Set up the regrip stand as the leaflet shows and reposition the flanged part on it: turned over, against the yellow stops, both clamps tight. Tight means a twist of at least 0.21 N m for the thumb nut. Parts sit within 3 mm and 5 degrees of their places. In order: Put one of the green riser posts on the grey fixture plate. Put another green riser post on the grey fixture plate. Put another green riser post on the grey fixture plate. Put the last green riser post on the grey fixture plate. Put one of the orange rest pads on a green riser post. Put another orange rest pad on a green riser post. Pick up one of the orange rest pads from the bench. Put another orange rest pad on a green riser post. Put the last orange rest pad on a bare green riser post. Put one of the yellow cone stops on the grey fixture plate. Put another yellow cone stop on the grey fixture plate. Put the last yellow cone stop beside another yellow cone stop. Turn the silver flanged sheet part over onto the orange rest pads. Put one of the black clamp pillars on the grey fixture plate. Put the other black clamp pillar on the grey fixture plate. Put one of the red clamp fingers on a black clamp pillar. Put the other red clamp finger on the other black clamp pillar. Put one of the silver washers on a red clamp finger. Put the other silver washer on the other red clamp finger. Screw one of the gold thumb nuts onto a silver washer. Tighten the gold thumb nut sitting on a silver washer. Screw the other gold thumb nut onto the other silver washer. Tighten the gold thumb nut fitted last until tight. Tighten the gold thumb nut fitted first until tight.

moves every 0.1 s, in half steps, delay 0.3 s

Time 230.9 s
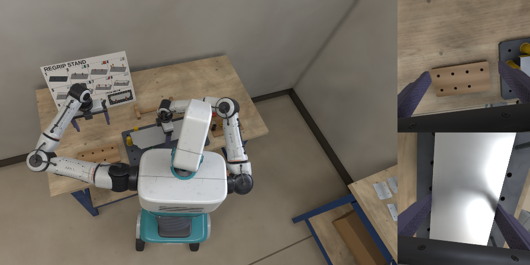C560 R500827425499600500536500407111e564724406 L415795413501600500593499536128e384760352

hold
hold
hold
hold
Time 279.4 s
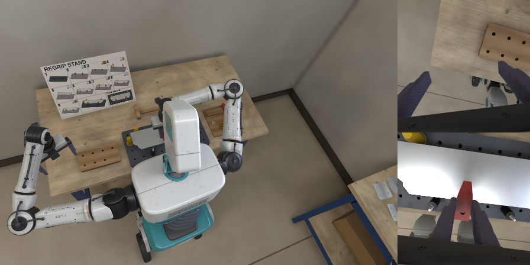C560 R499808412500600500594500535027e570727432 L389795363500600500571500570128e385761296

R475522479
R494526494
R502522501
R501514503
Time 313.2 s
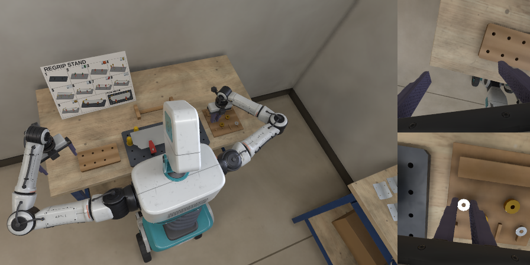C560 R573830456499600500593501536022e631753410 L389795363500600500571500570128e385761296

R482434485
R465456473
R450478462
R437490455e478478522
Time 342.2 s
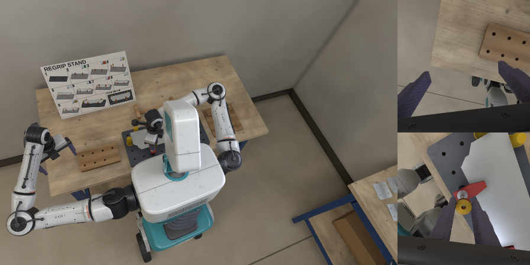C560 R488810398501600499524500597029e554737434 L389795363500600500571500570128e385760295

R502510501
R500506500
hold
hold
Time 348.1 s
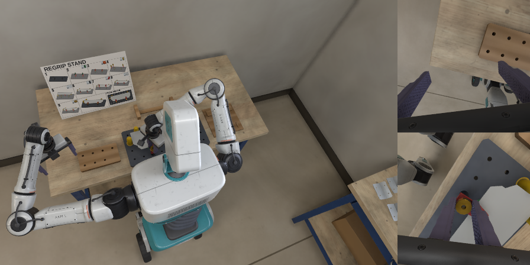C560 R488818398500600500433500574029e549718425 L389795363500600500571500570128e385760295

hold
hold
hold
R500500500500500500500
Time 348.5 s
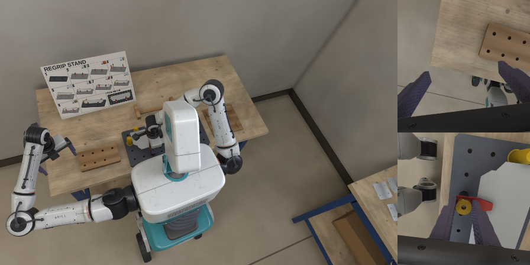C560 R488819398500600500466500594029e543701408 L389795363500600500571500570128e385760295

hold
hold
hold
R500500500500500500515
R500500500500500500509
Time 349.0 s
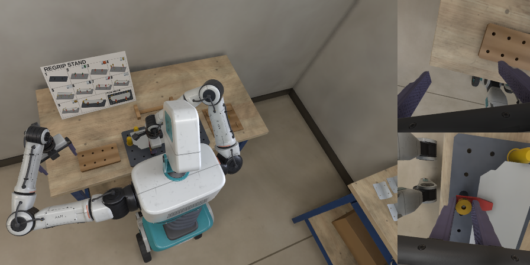C560 R488819398500600500466500594029e542701407 L389795363500600500571500570128e385760295

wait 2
R500500500500498500500
R501500498500484500500
R503500499500466500500
R502502501501438498500
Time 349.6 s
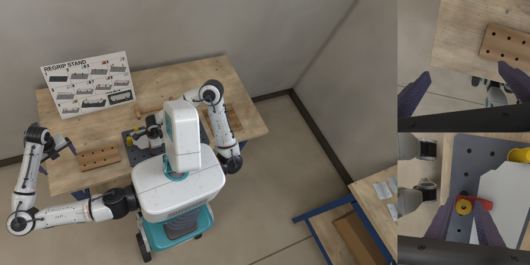C560 R488819398500600500466500594038e542701407 L389795363500600500571500570128e385760295

R500502500501410498500
R498500499500396500500
R500500500500394500500
R500500500500394500500
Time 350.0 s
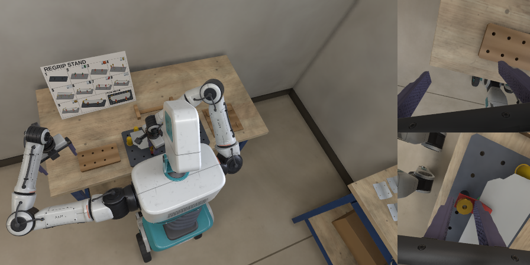C560 R488819398501600501435500576038e543703410 L389795363500600500571500570128e385760295

R500500500500392500500
R500500500500392500500
R500500500501394498500
R500500500501394498500
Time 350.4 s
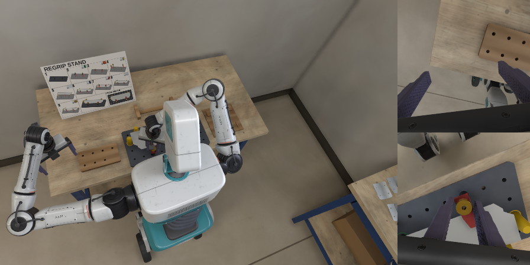C560 R488819398500600501400500506038e547710418 L389795363500600500571500570128e385760295

R500500500500392500500
R500500500498392499500
R502500501498392499500e506526515
R500500500500392500500
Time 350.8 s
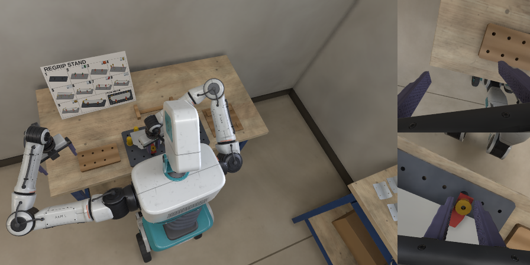C560 R487819398500600501427501432038e549717424 L389795363500600500571500570128e385760295

R500500500500392500500
R500502500500394500500
R500502500500394500500
R500500500500392500500e501518509
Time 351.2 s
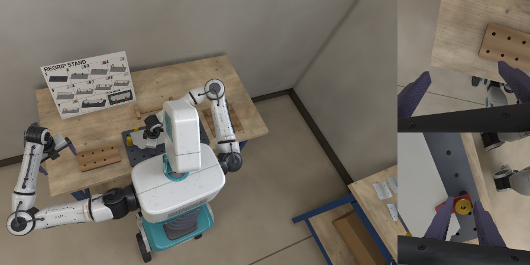C560 R487819398500600501500501400038e550723428 L389795363500600500571500570128e385760295

R500500500500392500500
R500500500500392500500
R500500500501392498500
R500500500501392498500
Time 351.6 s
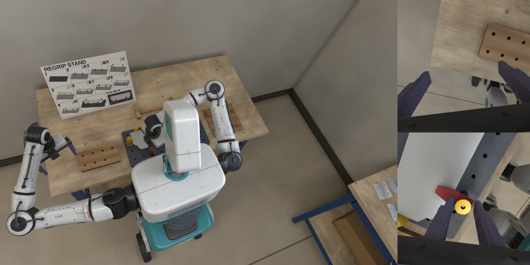C560 R487819398499600501573501431038e551729431 L389795363500600500571500570128e385760295

R498500499500392500500e501514504
R500500500500394500500
R500500500500394500500
R500502500501410498500
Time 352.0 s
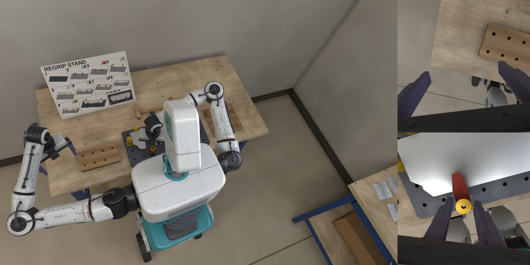C560 R487819398500600500600500506038e552734432 L389795363500600500571500570128e385760295

R502500501501436498500
R500500500500464500500
hold
R500500500500498500500
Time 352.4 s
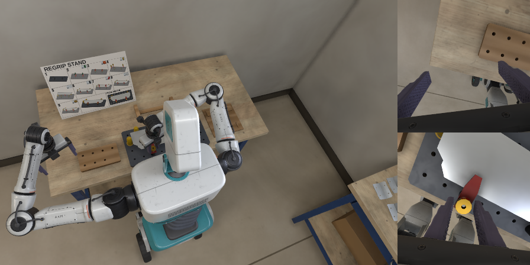C560 R488819398500600500572500570038e552737433 L389795363500600500571500570128e385760295

hold
hold
R499500502
R497500503
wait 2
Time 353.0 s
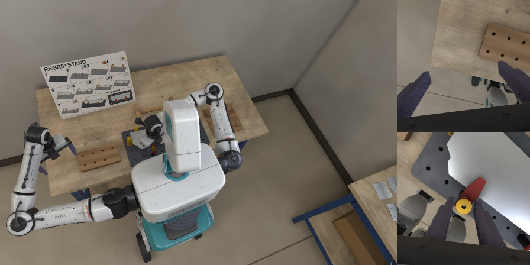C560 R488819398500600500564500577038e552738434 L389795363500600500571500570128e385760295

hold
R500500500500500500495
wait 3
R500500500500500500495
hold
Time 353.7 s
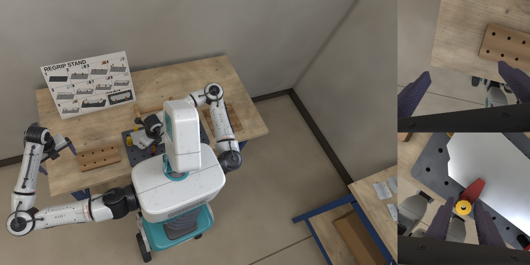C560 R487819398500600500564500577038e552738434 L389795363500600500571500570128e385760295

R500500500500500500495
hold
R500500500500500500495
hold
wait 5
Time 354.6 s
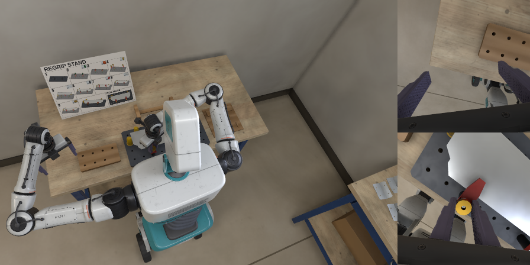C560 R487819398500600500564500577028e552738434 L389795363500600500571500570128e385760295

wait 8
R500500500500504500500
R500500500500516500500
R500500500500526500500
R500500500500530500505
R500500500500530500505
R500500500500530500500
R500500500500530500500
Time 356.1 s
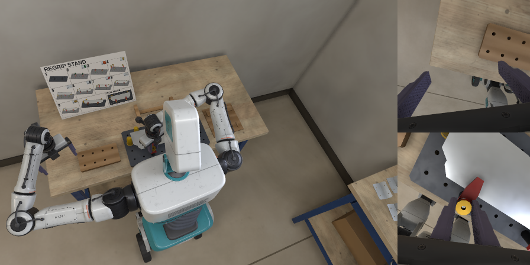C560 R487819398500600500572500569027e552738434 L389795363500600500571500570128e385760295

R500500500500532500500
R498500499500532500500
R498500499500530500500
R498500499500530500500
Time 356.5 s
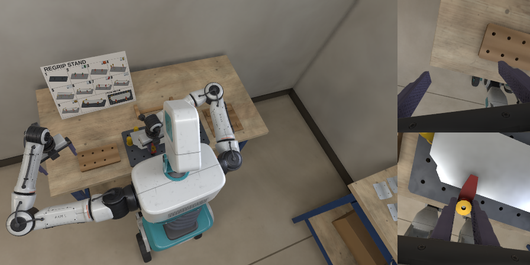C560 R487819398500600500586500551027e552737433 L389795363500600500571500570128e385760295

R500500500500530500500
R501500498500530500500
R501500498500530500500
R499500497500530500500
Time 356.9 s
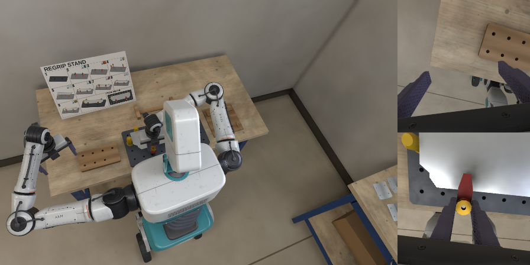C560 R487819398500600500596500530027e552736433 L389795363500600500571500570128e385760295

R500500500500530500500
R500500500500530500500
R500500500500530500500
R500500500500526500500
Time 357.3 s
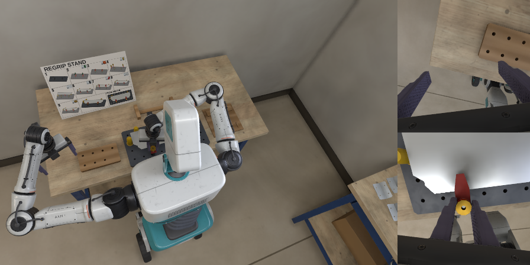C560 R487819398500600500600500507027e552735433 L389795363500600500571500570128e385760295

R500500500500516500500
hold
hold
R500500500500508500500
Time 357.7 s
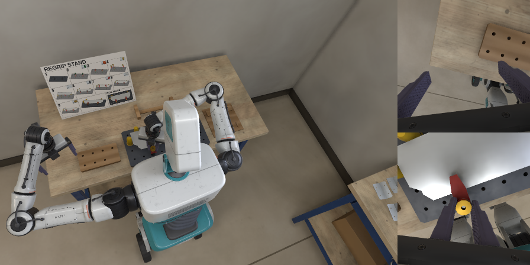C560 R487819398500600500599500485027e552735433 L389795363500600500571500570128e385760295

R500500500500536500500
R500500500500562500500
R500500500500572500500
R500500500502574501500
